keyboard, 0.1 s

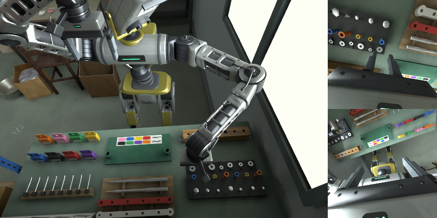R -228 337 456, 0 100 0, -100 0 7, 110. L 73 736 247, 0 100 0, -100 0 -1, 32. Base. Camera 881, -5 81 59, 100 6 0

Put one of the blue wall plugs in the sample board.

L> d1 f10 s4 q1
